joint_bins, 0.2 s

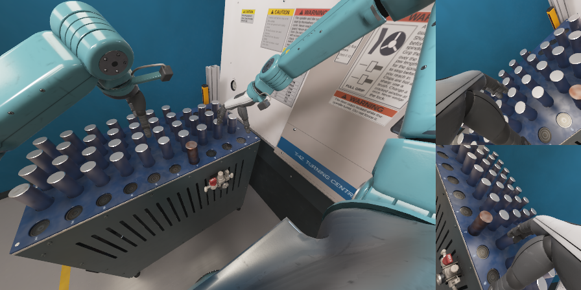R joints -20 147 -7 114 13 14 112, 455 -319 1151, -1 0 -100, 87 49 -1, 96, tips 15 -12 123, 24 105 124, 6 106 125. L joints 93 2 -66 86 50 -105 70, 505 -38 1241, 0 0 -100, -100 0 0, 96, tips 15 12 123, 21 -106 124, 4 -106 125. Torso joints 414. Camera 107 -42 1475, 62 -37 -69, -52 -86 0

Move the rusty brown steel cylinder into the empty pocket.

104 128 164 107 86 140 160 255 128 128 128 128 128 128 128 128 128 128 128 128 128 128 128 128 255 128 128 128 128 128 128 128 128 128 128
